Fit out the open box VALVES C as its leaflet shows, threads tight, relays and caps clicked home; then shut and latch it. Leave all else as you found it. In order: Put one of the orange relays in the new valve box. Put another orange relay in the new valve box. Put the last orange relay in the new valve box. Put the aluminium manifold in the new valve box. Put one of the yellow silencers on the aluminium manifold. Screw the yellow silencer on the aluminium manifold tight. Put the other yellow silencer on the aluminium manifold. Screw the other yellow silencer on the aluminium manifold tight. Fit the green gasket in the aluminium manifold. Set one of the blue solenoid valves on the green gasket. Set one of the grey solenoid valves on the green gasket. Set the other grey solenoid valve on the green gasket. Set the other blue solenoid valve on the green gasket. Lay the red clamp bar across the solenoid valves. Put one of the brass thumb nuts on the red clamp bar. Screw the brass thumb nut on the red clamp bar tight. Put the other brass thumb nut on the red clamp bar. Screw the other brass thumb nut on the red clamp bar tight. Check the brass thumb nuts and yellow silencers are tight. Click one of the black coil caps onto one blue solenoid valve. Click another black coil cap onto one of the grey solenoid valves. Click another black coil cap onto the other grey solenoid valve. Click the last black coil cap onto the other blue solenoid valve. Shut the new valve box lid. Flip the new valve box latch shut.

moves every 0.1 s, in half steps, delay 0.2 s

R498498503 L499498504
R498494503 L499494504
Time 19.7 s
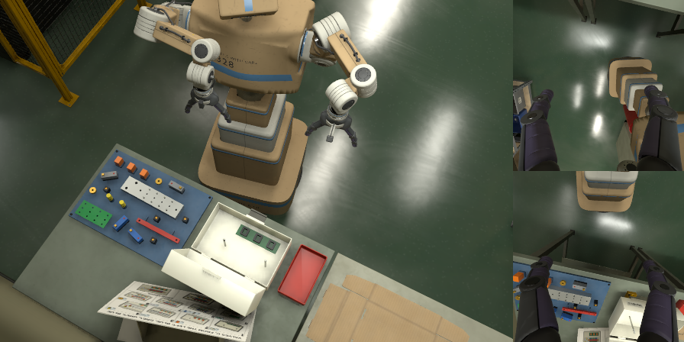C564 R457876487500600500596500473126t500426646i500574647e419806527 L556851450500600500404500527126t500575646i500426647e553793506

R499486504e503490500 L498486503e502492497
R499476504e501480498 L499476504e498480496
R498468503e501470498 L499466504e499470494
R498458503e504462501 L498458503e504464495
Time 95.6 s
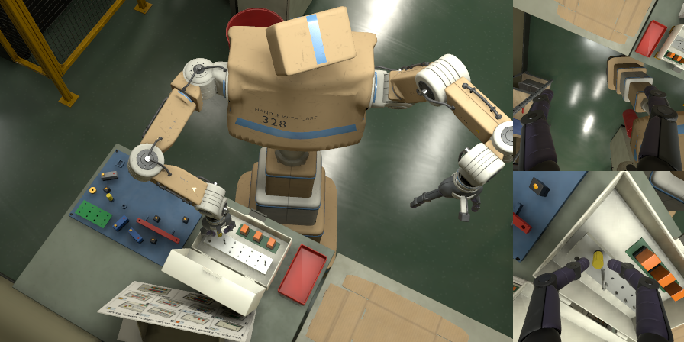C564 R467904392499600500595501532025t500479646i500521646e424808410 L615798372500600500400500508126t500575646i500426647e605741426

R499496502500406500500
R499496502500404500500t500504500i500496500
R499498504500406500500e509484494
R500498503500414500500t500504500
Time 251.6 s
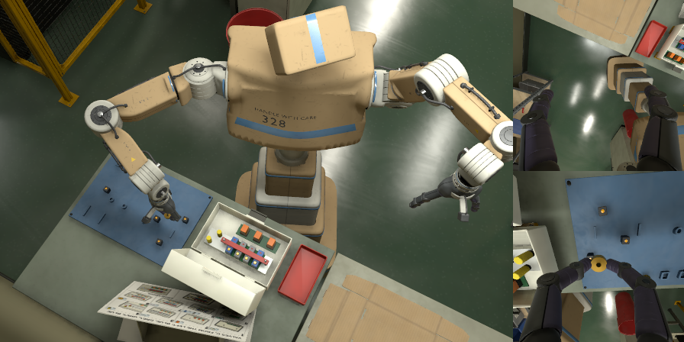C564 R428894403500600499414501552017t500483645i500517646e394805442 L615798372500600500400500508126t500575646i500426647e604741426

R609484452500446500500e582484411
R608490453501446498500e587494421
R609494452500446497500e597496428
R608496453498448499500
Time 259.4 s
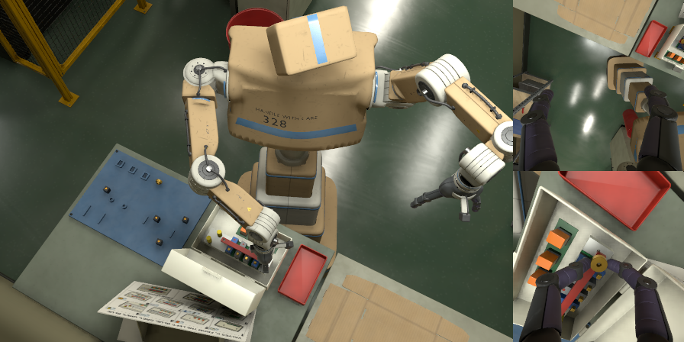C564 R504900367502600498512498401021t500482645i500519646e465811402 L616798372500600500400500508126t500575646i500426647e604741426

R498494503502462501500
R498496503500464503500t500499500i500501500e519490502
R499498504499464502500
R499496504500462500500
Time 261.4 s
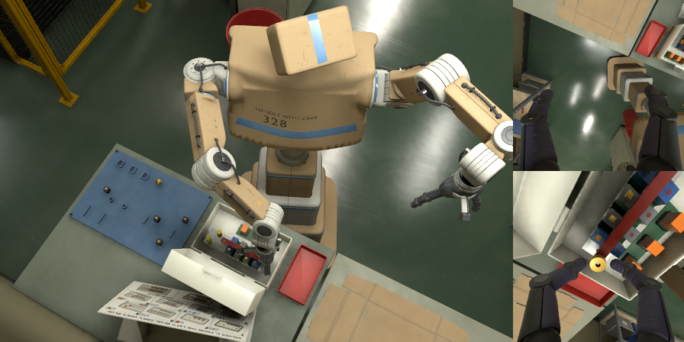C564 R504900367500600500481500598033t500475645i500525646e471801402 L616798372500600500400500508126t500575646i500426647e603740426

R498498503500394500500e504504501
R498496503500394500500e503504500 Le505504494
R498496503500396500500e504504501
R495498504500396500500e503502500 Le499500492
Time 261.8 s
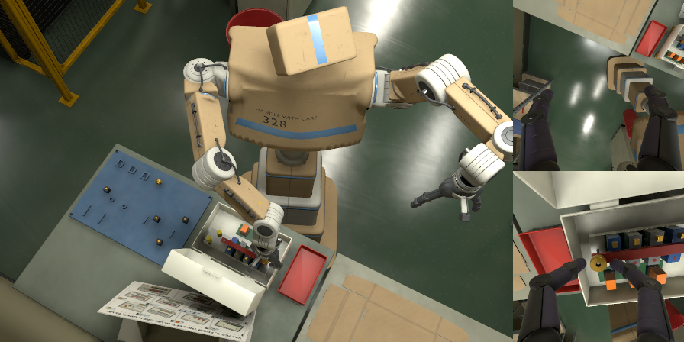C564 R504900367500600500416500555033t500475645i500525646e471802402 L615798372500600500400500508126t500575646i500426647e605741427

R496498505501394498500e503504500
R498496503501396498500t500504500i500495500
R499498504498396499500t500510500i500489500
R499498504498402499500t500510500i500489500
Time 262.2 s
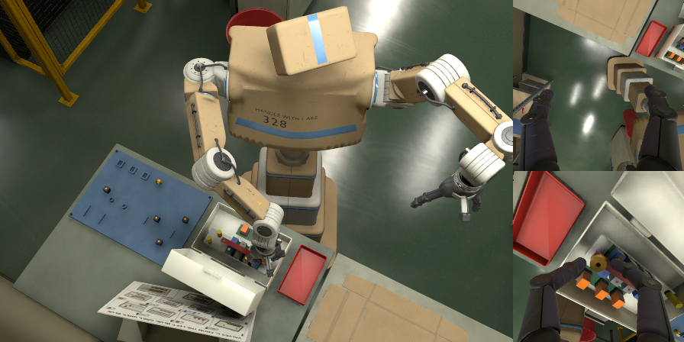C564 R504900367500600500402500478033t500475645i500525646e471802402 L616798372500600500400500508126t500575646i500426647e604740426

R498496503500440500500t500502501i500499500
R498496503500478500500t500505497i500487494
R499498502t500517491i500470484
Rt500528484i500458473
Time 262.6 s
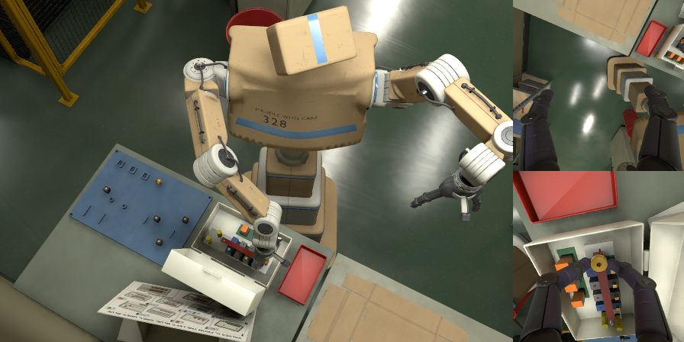C564 R504900367500600500436500423021t500482646i500519647e473798402 L616798372500600500400500508126t500575646i500426647e604740426

R500496503500508500500i500460475
R500496503500546500500t500528485i500459475
R500496503498586499500
R499496502498604499500t500527486
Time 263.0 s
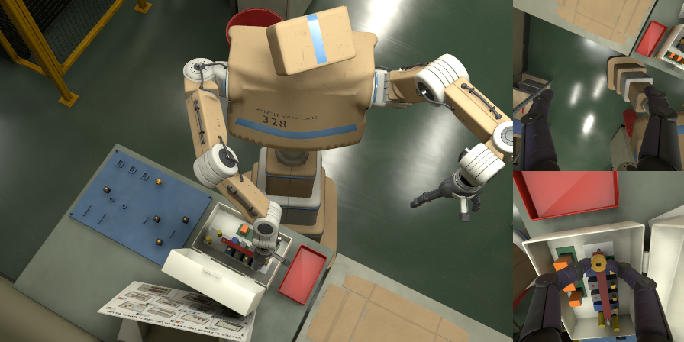C564 R504900367499600500436500423017t500483644i500516645e473798402 L615798372500600500400500508126t500575646i500426647e604740426

R499496502500606500500
R498496503500606500500
R498496503500608500500
R498496503500606500500
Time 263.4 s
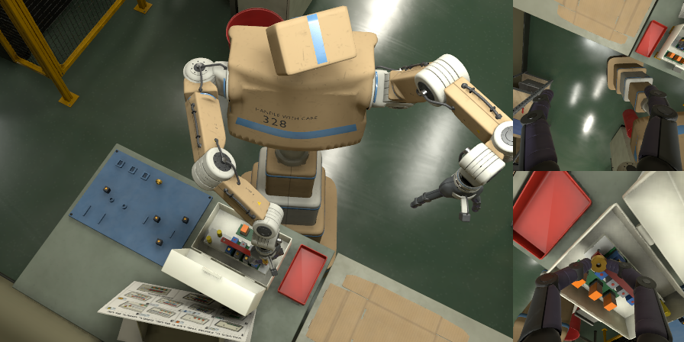C564 R504900367500600500402500482017t500483644i500516645e471803402 L616798372500600500400500508126t500575646i500426647e604740426

R498496503500604500500
R498496503500604500500
R498496503500604500500e504510501
R498496503500606500500
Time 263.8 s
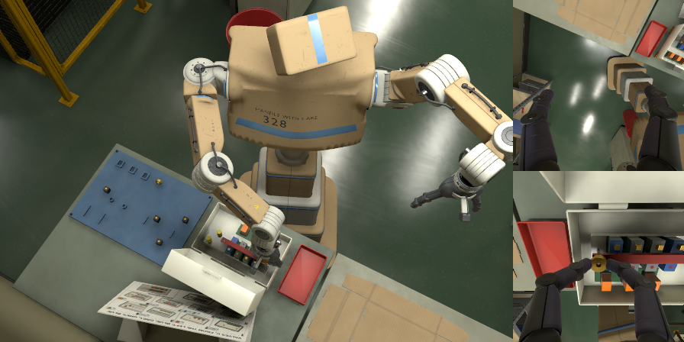C564 R505900367500600500420500560016t500483644i500516645e469808402 L616798372500600500400500508126t500575646i500426647e604740426

R496496505499606502500e504500501
R496496505500608500500e503494500
R496496505500604500500
R496496505500606500500e504504501
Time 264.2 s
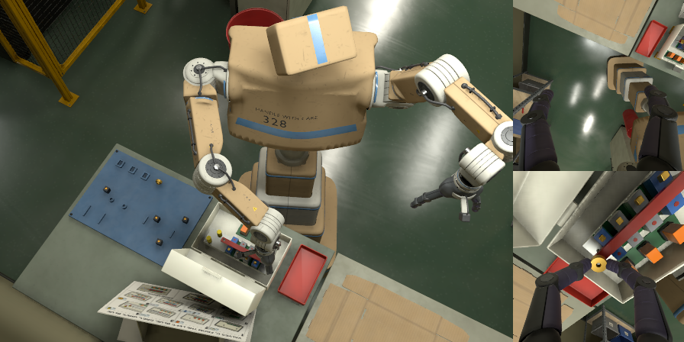C564 R505900367500600500487500599016t500483644i500516645e469809402 L616798372500600500400500508126t500575646i500426647e604741426

R496496505500604500500e507496500
R496496505500604500500e508498499
R496496505500606500500e508502499
R496496505500606500500e508502499
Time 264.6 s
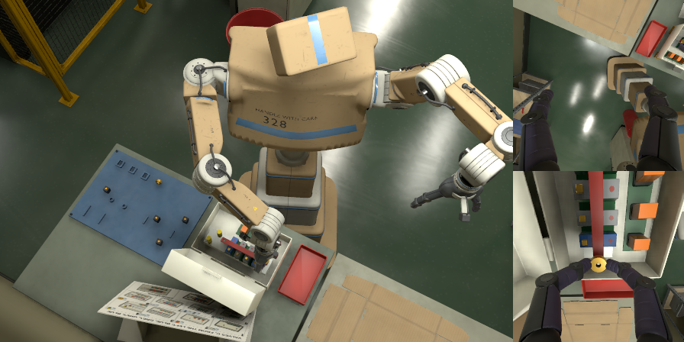C564 R505900367500600500561500579016t500483644i500516645e469809402 L616798372500600500400500508126t500575646i500426647e604741426

R498496506500606500500e507500500
R498496506500606500500e507498500
R498496506500606500500
R498496506500606500500e507504500
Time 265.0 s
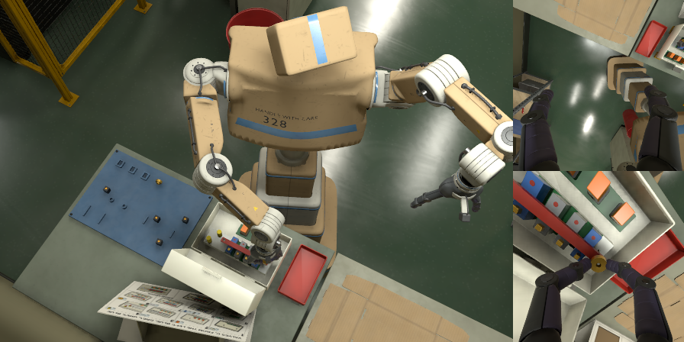C564 R504900367500600500599500511016t500483644i500516645e469809402 L616798372500600500400500508126t500575646i500426647e603740426

R498496506500608500500e506498502
R498496506500604500500e507500500
R499496504500604500500e505502504
R499496504500606500500e504502501 Le508506493
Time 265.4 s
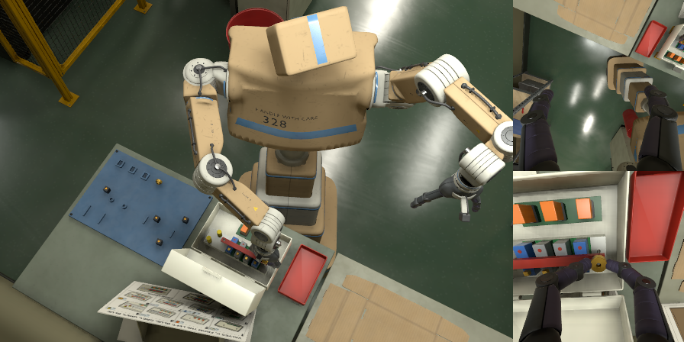C564 R504900367499600500576500435016t500483644i500516645e469809402 L616798372500600500400500508126t500575646i500426647e604740426

R499496504498598499500t500521490i500468483
R499496504498562499500t500508497i500488496
R499496504500516500500t500499500i500501500
R499496504500460500500t500497500i500503500
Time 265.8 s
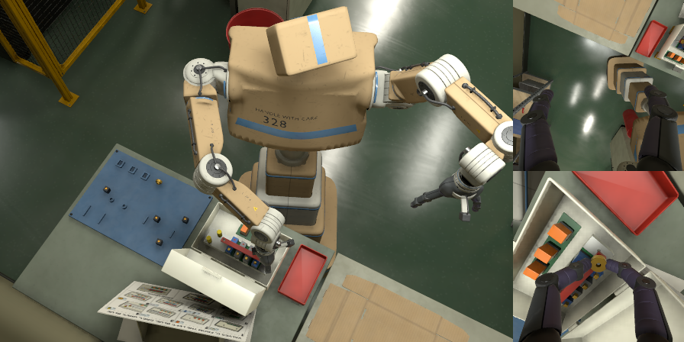C564 R504900367500600500509500400017t500483644i500516645e469810402 L616798372500600500400500508126t500575646i500426647e604741426

R499496504500422500500t500496500i500504500
R498498503500428500500
R498498503501452498500t500499500
R496496505500462500500t500498500i500503500
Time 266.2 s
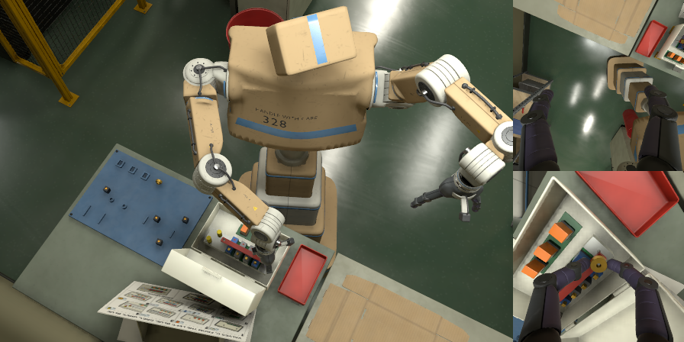C564 R504900367500600500530500405024t500480645i500520646e469809402 L616798372500600500400500508126t500575646i500426647e604741426

R496496505500464500500t500498501
R498498503500466500500t500497501e509490502
R498498503500462500500i500502500
R498496503500436500500
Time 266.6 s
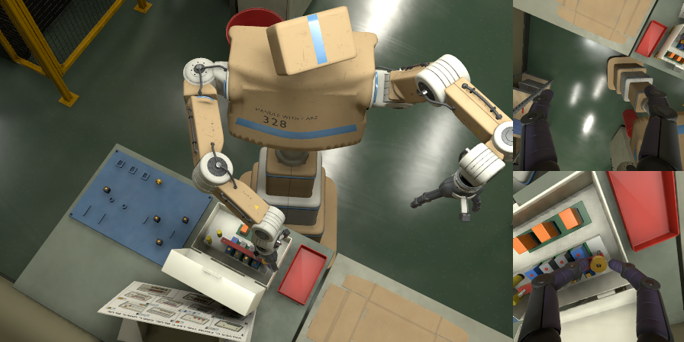C564 R504900367500600500560500420029t500477645i500523646e469807402 L616798372500600500400500508126t500575646i500426647e604741426

R498496503500408500500
R496498505500396500500
R498496503500398497500
R498496503501394498500e507496500
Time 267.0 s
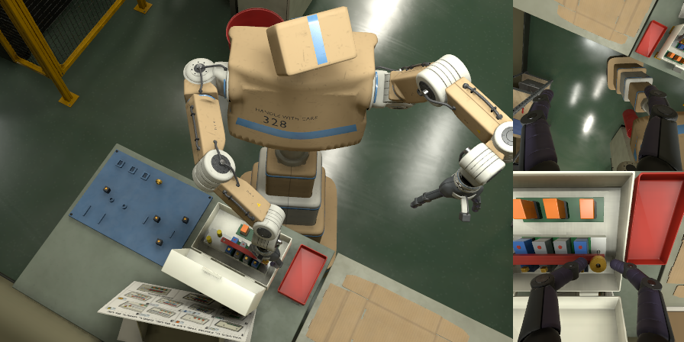C564 R505900367499600500591501458032t500476646i500524646e471804402 L616798372500600500400500508126t500575646i500426647e604741426

R498498503500396500500e506508499
R498498503498396499500
R498498503498396499500e501500498
R498496503500394500500e506506499
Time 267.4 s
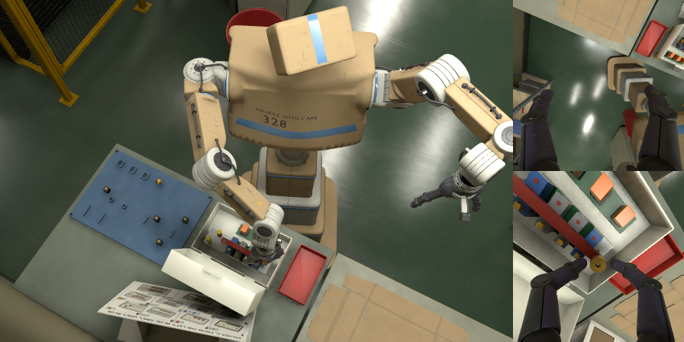C564 R504900367500600500594500535032t500476646i500525646e471802402 L616798372500600500400500508126t500575646i500426647e604741426

R496498505500394500500e503508500
R499498504500394500500
R498498503500396500500e507502500
R498496503498396499500e500508500 Le504502495
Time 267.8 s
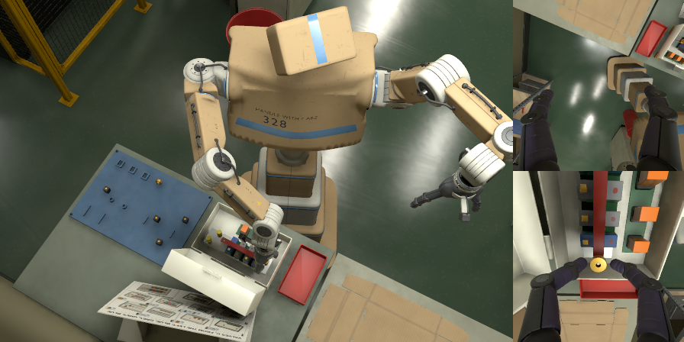C564 R504900367500600500540500592032t500476646i500525646e470802402 L616798372500600500400500508126t500575646i500426647e604741426

R498496503498396499500e499506502
R498496503500396500500
R496498505500396500500e506504499
R498498503498396499500
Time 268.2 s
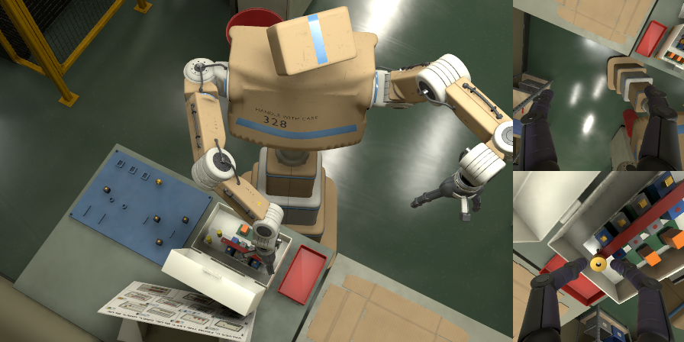C564 R504900367500600500461500592032t500476646i500525646e470802402 L616798372500600500400500508126t500575646i500426647e604740426

R498498503498396499500e501502498
R498496503500394500500e504510501
R498498503500396500500
R498498503500394500500e507504500
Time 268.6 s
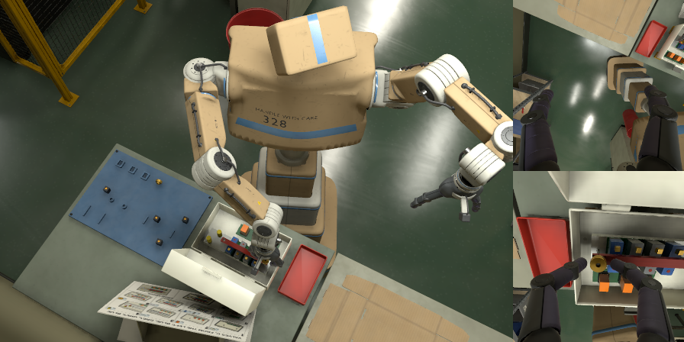C564 R504900367500600500407500537032t500476646i500525646e471801402 L616798372500600500400500508126t500575646i500426647e603740426

R498496503498394499500t500505500i500495500
R498498503498396499500t500511500i500489500
R498498503500404500500t500511500i500489500
R498496503500440500500t500503499i500495499
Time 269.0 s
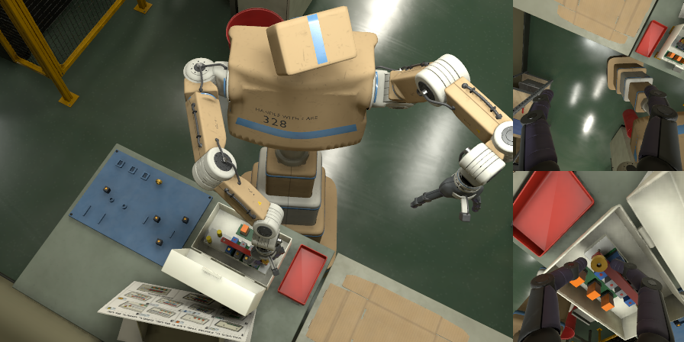C564 R504900367500600500409500459031t500476646i500524646e471801402 L616798372500600500400500508126t500575646i500426647e604741426

R496496505500478500500t500512494i500480491
Rt500523487i500465480
Rt500528484i500459474
hold
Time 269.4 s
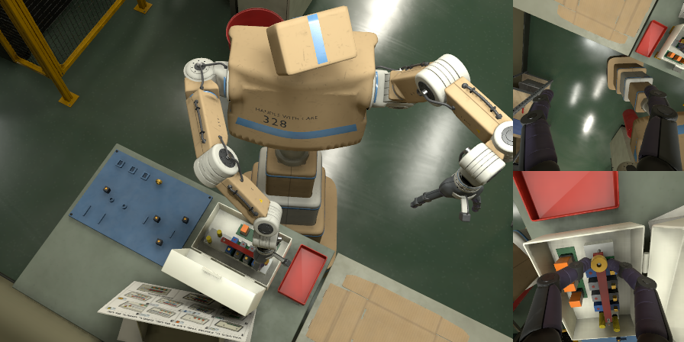C564 R504900367500600500438500422019t500483646i500518647e473798402 L616798372500600500400500508126t500575646i500426647e604741426

Rt500529484i500459474
R498494503t500528485
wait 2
R498494503500544500500
R498494503500590500500
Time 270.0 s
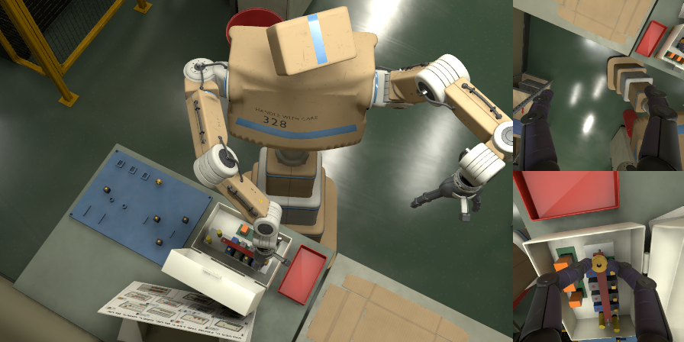C564 R504900367500600500437500422016t500484645i500517646e473798402 L616798372500600500400500508126t500575646i500426647e604740426

R498494503500604500500
R496494502500606500500
R498494503500604500500
R498494503500604500500
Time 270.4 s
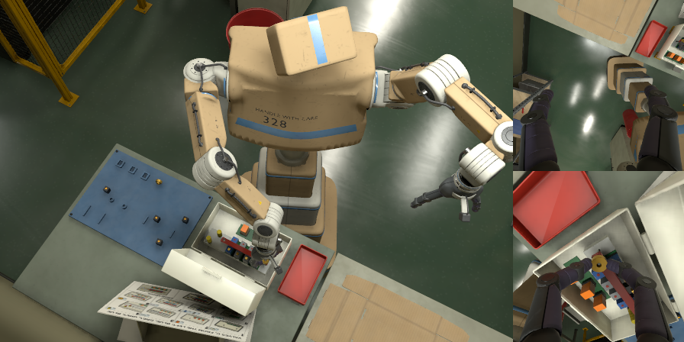C564 R504900367500600500407500464016t500484645i500517646e471802402 L616798372500600500400500508126t500575646i500426647e604740426

R498494503500606500500
R496494505500606500500
R496494505499606502500
R496494505499604502500e504508501
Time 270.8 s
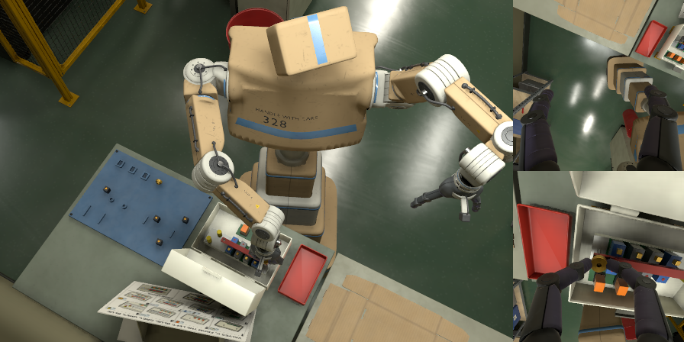C564 R505900367500600500409500542016t500484645i500517646e469806402 L616798372500600500400500508126t500575646i500426647e604740426

R496494505500604500500
R496494505500604500500e507500500
R496494505500604500500e507494500
R496494505500606500500e507496500
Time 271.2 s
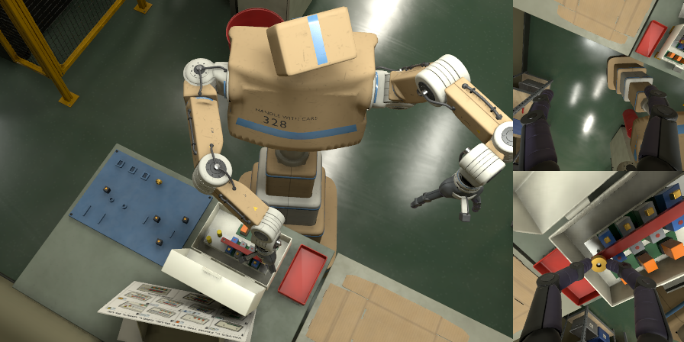C564 R504900367500600500468500595016t500484645i500517646e469810402 L616798372500600500400500508126t500575646i500426647e604741427

R496494505500606500500
R498494506500604500500e503504502
R498494506500606500500e508494499
R498494506500604500500e507494500
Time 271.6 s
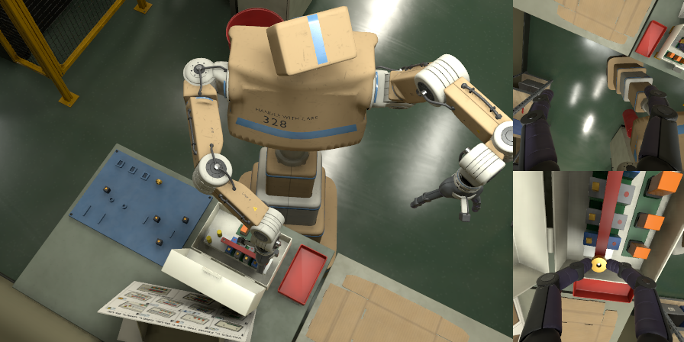C564 R504900367500600500545500589016t500484645i500517646e469810402 L616798372500600500400500508126t500575646i500426647e603740426

R498494506500606500500e507496500
R498494506500606500500e507500500
R499494504500604500500e510502500
R499494504500604500500e509500502
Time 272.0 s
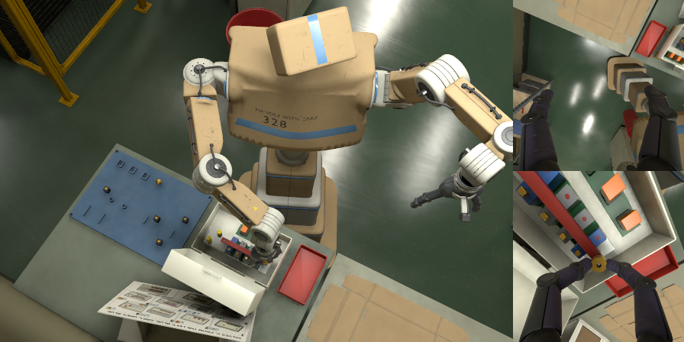C564 R504900367500600500596500529016t500484645i500517646e469809402 L616798372500600500400500508126t500575646i500426647e604740426

R499494504500606500500e505500504
R499494504500606500500e503500500 Le505504494
R499494504500606500500e503502500
R499494504500606500500e505500504
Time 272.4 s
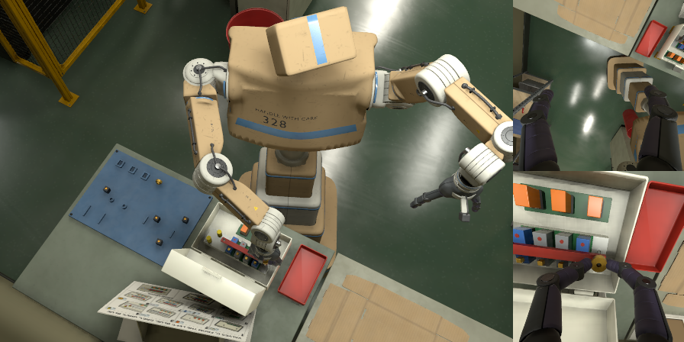C564 R504900367500600500588501452016t500484645i500517646e469809402 L615798372500600500400500508126t500575646i500426647e604741427

R499494504500608500500
R498494503498598499500t500522489i500467482
R498494503498562499500t500508497i500488496
R498494503500514500500t500499500i500501500
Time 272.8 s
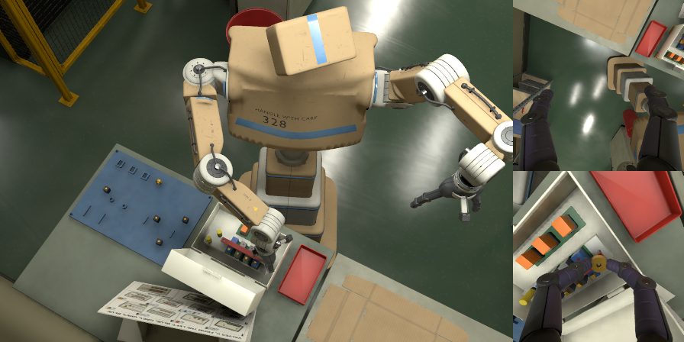C564 R504900367500600501527501404016t500484645i500517646e469810402 L616798372500600500400500508126t500575646i500426647e604740426

R498494503500460500500t500497500i500503500
R498496503500422500500t500496500i500505500e511480498
R496496505500428500500
R496496505500450500500t500498500
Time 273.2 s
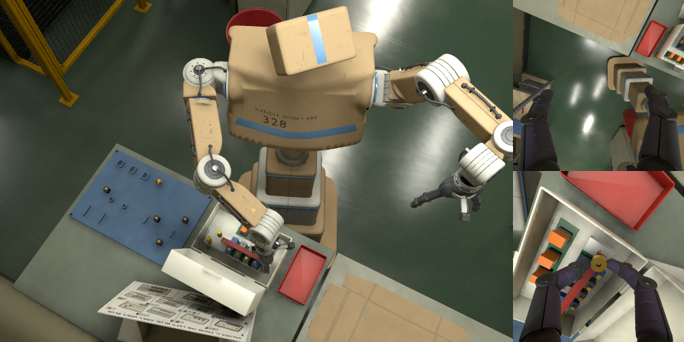C564 R504900367500600500513500401021t500481645i500519646e469811402 L616798372500600500400500508126t500575646i500426647e604740426

R496498505500462500500t500498500
R498498503500464500500t500498500i500502500
R498498503500466500500t500497500
R499496504500462500500
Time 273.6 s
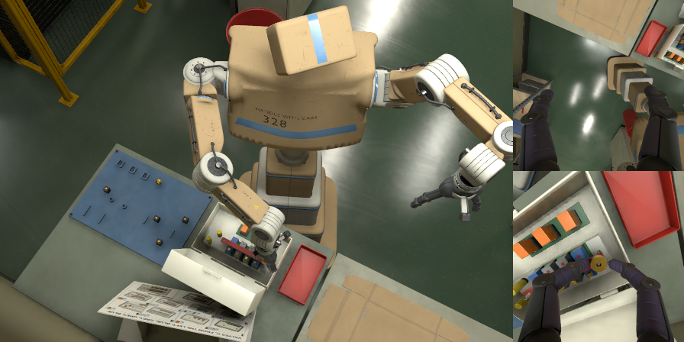C564 R504900367500600500554500416028t500478645i500523646e469807402 L616798372500600500400500508126t500575646i500426647e603740426

R498496503498436499500t500498501
R498498503498408499500
R496498505500396500500
R496498505500396500500
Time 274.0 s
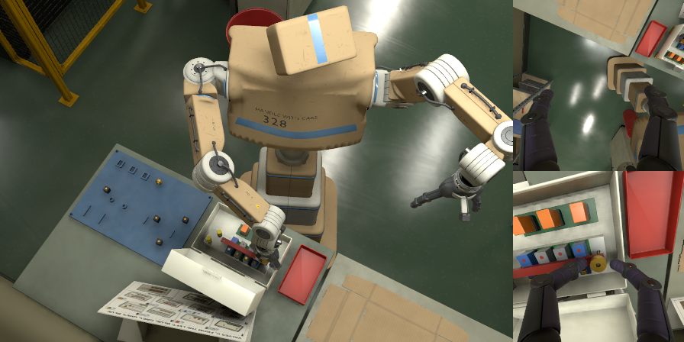C564 R504900367500600500580500440032t500475645i500524646e470806402 L616798372500600500400500508126t500575646i500426647e603740426

R498496503500394500500e508492499
R498496503500394500500e504504501
R498498503500396500500
R498498503500396500500e508498499
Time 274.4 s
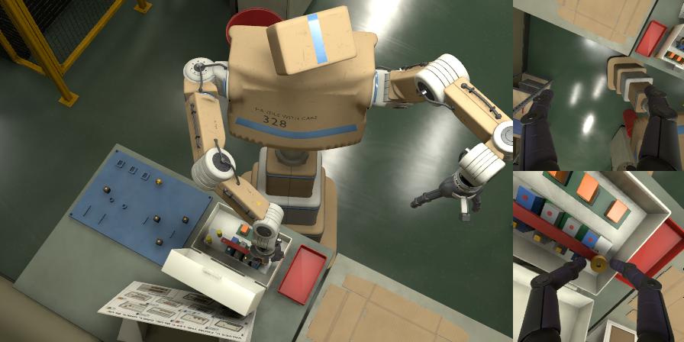C564 R504900367500600500599500516033t500475646i500524646e471802402 L616798372500600500400500508126t500575646i500426647e604740426

R498496503500396500500e506502502
R498498503500394500500e504506501
R498498503500396500500e502504501 Le505504494
R498496503500394500500e503504500
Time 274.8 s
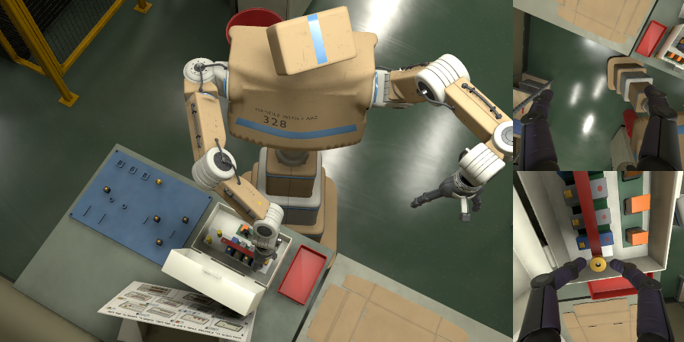C564 R504900367500600500558500582033t500475646i500524646e471802402 L616798372500600500400500508126t500575646i500426647e604741426

R498496503498396499500 Le502502494
R498498506500396500500e504504501
R498496503500394500500e504510501
R496500505500396500500e503508502
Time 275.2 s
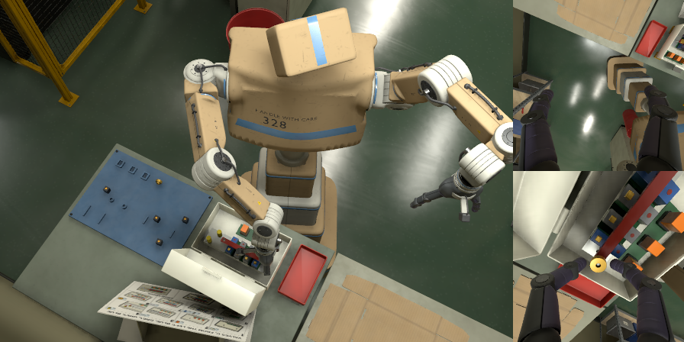C564 R504900367500600500482500598033t500475646i500524646e471801402 L616799372500600500400500508126t500575646i500426647e605741427

R498496503498392499500e500500500
R498496503498394499500e500502500
R498498503500394500500e504502501 Le506504495
R498498503500396500500e506506499
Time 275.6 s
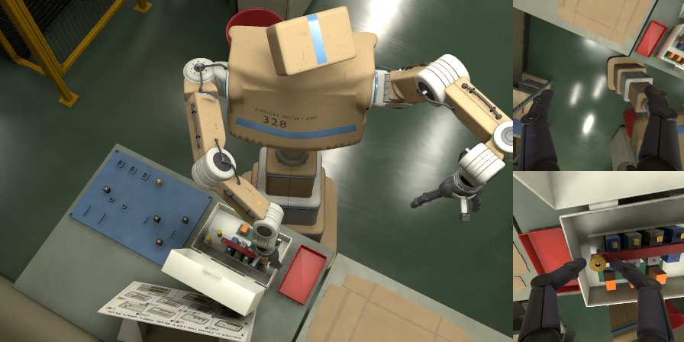C564 R504900367500600500417500555033t500475646i500524646e471802402 L616798372500600500400500508126t500575646i500426647e604740426

R499496504500396500500
R498496503500394500500t500506500i500495500e506500499
R498498503500396500500t500512500i500489500
R496498502501400498500t500512500i500489500
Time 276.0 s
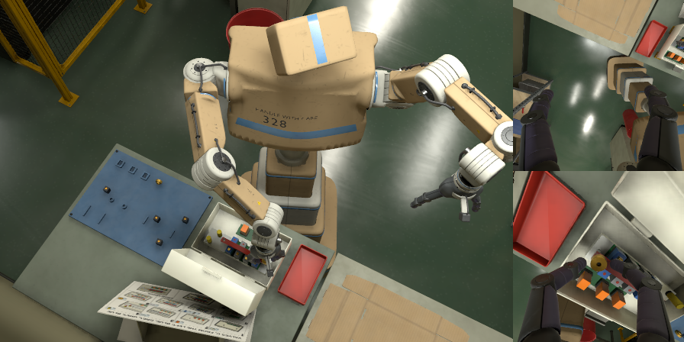C564 R504900367500600500402500478033t500475646i500524646e471801402 L616798372500600500400500508126t500575646i500426647e604740426

R498496503500436500500t500504498i500494498
Rt500514493i500478490
Rt500525486i500464479
Rt500529484i500460475
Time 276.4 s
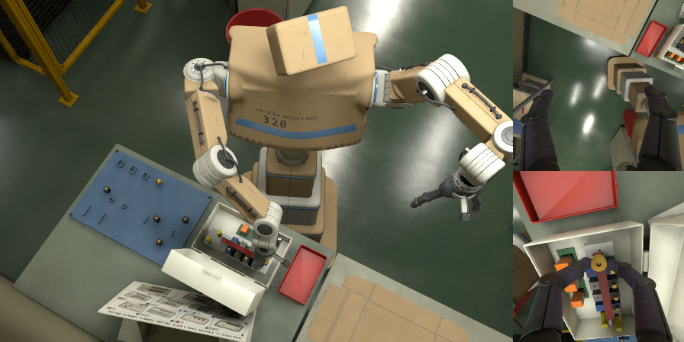C564 R504900367500600500437500423020t500482647i500518647e472799402 L616798372500600500400500508126t500575646i500426647e604741426

R498496503501508498500t500529484i500460475
R498496503500544500500t500530484i500459474
R498496503500584500500
R498496503498602499500t500529484
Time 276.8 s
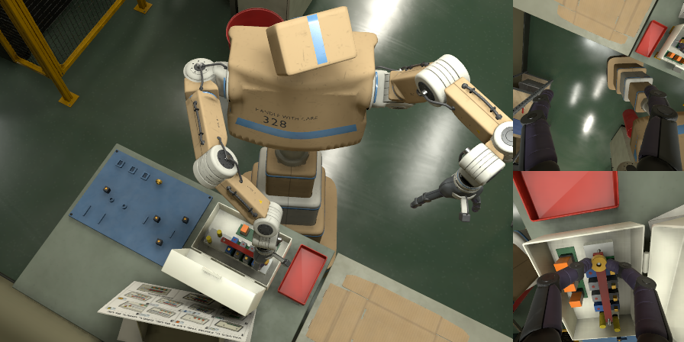C564 R504900367500600501436500424017t500484645i500517646e472799402 L616798372500600500400500508126t500575646i500426647e604741426

R498496503500604500500
R498496503500606500500
R498496503500606500500
R498496503500604500500
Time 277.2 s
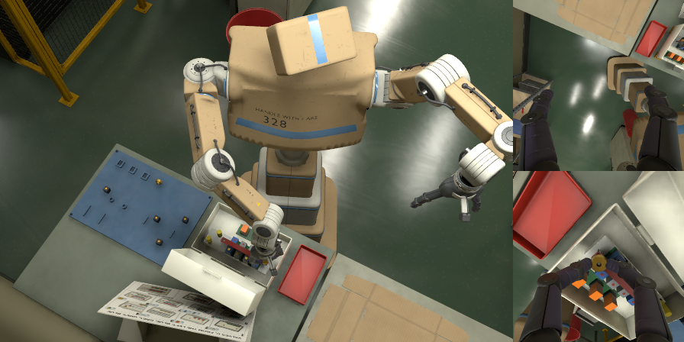C564 R504900367500600500401500483016t500484645i500517646e470804402 L616798372500600500400500508126t500575646i500426647e604741426

R496496505500604500500
R496496505500604500500e503512500
R496496505500606500500e507504498
R496496505500606500500e506502499
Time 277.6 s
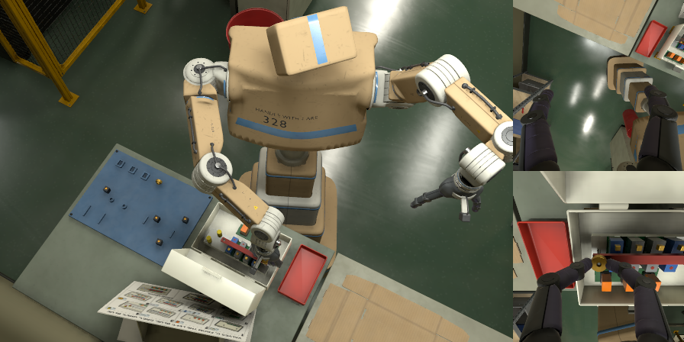C564 R505900367500600500419500559016t500484645i500517646e469808402 L616798372500600500400500508126t500575646i500426647e604741426

R496496505500606500500e508500499
R496496505500606500500
R496496505500606500500e508502499
R496496505500606500500e508496499
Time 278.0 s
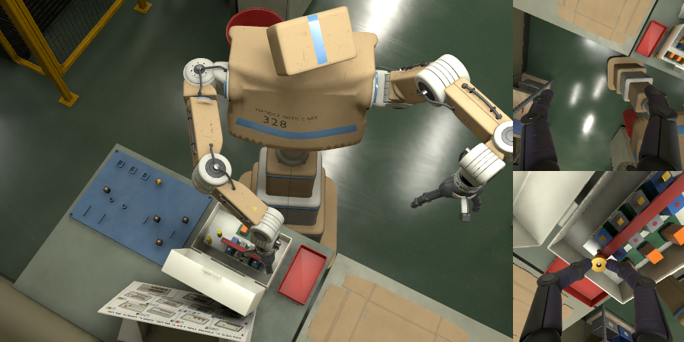C564 R504900367500600500487500599016t500484645i500517646e469809402 L616798372500600500400500508126t500575646i500426647e603740426

R498496506500604500500e508496499
R498496506500606500500
R498496506500604500500e507504500
R498496506500606500500e507498500
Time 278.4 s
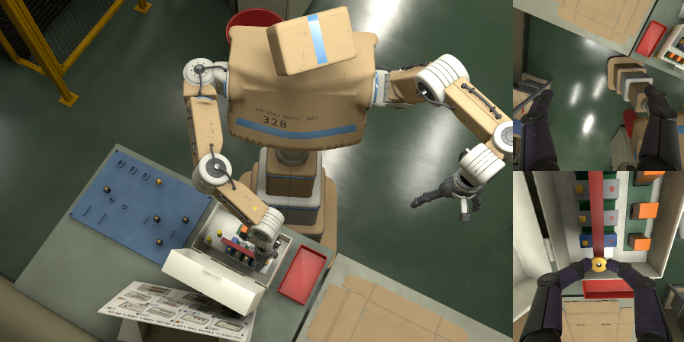C564 R504900367500600500563500578016t500484645i500517646e469809402 L616798372500600500400500508126t500575646i500426647e603740426

R498496506500606500500e506500502
R498496506501604498500e504502501
R499496504501606498500e510502500
R499496504500606500500e509500502
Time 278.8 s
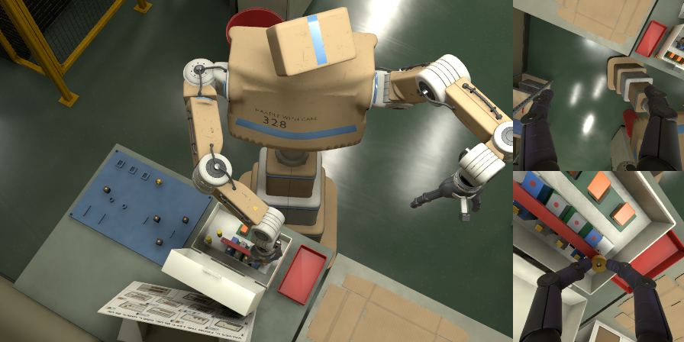C564 R504900367499600500599501511016t500484645i500517646e469809402 L616798372500600500400500508126t500575646i500426647e604741427

R499496504500608500500e507500500
R499496504500606500500
R499496504500604500500e507504500
R499496504500604500500e507496500
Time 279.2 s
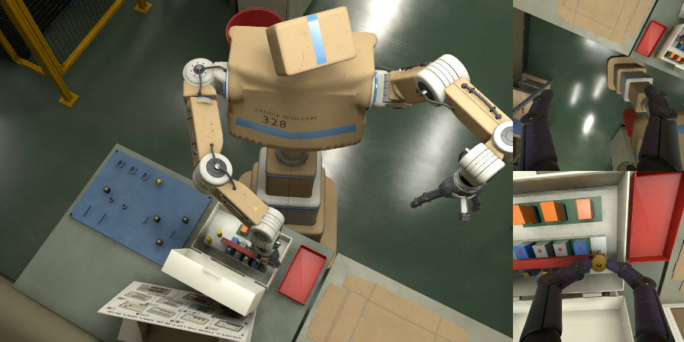C564 R504900367500600500576500435016t500484645i500517646e469809402 L616798372500600500400500508126t500575646i500426647e604741426

R499496504500598500500t500522489i500467482
R498496503498562499500t500508497i500488496
R498496503498516499500t500499500i500501500
R498496503500464500500t500497500i500503500
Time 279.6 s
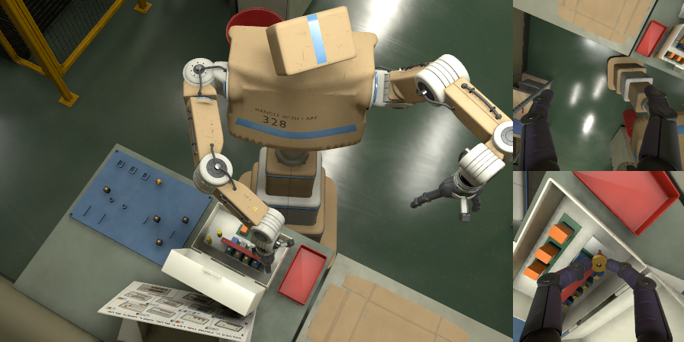C564 R504900367500600501509501400016t500484645i500517646e469810402 L616798372500600500400500508126t500575646i500426647e604741426

R498496503500430500500t500496500i500505500
R498496503500436500500t500494500i500506500e510482500
R498498503500454500500t500494500
R496498505500464500500t500496500
